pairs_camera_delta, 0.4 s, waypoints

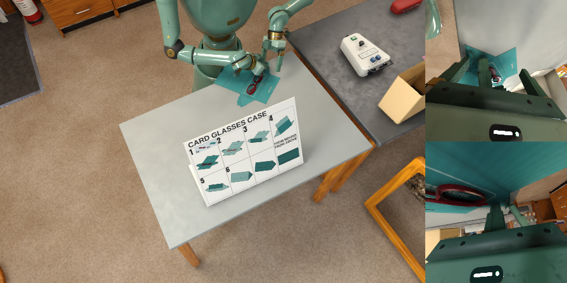R 250 -350 1519, 67 -2 74, -51 -74 44, 0. L 265 -352 1488, -7 86 50, 44 48 -76, 110. Base. Camera 1201, -6 -47 -88

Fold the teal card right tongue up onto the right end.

R: position x=-1 y=+4 z=+7 rotation rx=-0.4 ry=-0.9 rz=+0.5 grip=+2 | L: position x=+2 y=+3 z=+1 rotation rx=-0.1 ry=+0.1 rz=-0.1 | base forward=+0 left=+0 turn_left=+0.0
